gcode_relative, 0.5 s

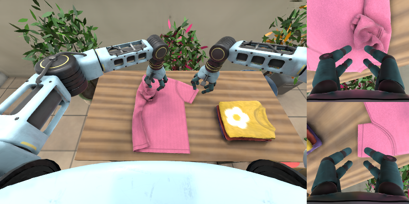R 490 -242 71, 0 0 -100, 53 85 1, 27, tips 18 -22 131, 19 22 131, -19 22 131, -19 -22 131. L 512 -13 63, 0 0 -100, 42 91 0, 27, tips 19 22 131, 19 -22 131, -19 -22 131, -19 22 131. Base. Head 0 60. Camera 121 -1 567, 49 0 -87, 0 -100 0

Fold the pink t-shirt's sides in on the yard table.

T1 G91 G1 X0.0 Y0.0 Z0.0 A0.0 B0.0 C0.0 S27.2
T2 G91 G1 X7.8 Y1.2 Z-10.0 A-2.2 B-5.3 C4.2 S15.8
T2 M100 (thumb) -0.4 -2.2 0.0
T2 M100 (index) 0.0 1.3 -0.2
T2 M100 (middle) 0.0 1.6 -0.2
T2 M100 (ring) 0.0 -1.3 -0.2
